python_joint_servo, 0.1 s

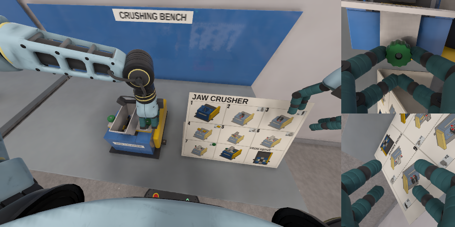R joints 144 81 -109 121 116 -115 15, 331 -333 314, 0 -1 -100, 87 49 0, 36, tips 19 -26 131, 19 26 131, -19 26 131, -19 -26 131. L joints -51 144 63 124 -65 72 79, 359 98 182, 0 0 -100, 100 4 0, 22, tips 19 19 130, 19 -19 131, -19 -5 126, -19 5 126. Torso joints 637. Camera 128 5 549, 60 5 -80, 9 -100 0
right.servo_j([2.513, 1.413, -1.896, 2.115, 2.024, -2.009, 0.260])
right.gripper.move(0.036)
right.move_thumb(0.019, -0.026, 0.131)
right.move_index(0.019, 0.026, 0.131)
right.move_middle(-0.019, 0.026, 0.131)
right.move_ring(-0.019, -0.026, 0.131)
left.servo_j([-0.888, 2.508, 1.099, 2.168, -1.133, 1.261, 1.374])
left.gripper.move(0.022)
left.move_thumb(0.019, 0.019, 0.130)
left.move_index(0.019, -0.019, 0.131)
left.move_middle(-0.019, -0.005, 0.126)
left.move_ring(-0.019, 0.005, 0.126)
torso.move(0.637)

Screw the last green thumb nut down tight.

right.servo_j([2.512, 1.416, -1.898, 2.118, 2.021, -2.007, 0.260])
right.gripper.move(0.037)
right.move_thumb(0.019, -0.026, 0.132)
left.servo_j([-0.933, 2.478, 1.151, 2.198, -1.165, 1.296, 1.002])
left.gripper.move(0.006)
left.move_thumb(0.019, 0.000, 0.122)
left.move_index(0.019, 0.011, 0.116)
left.move_middle(-0.019, 0.011, 0.117)
left.move_ring(-0.019, -0.011, 0.117)
torso.move(0.638)
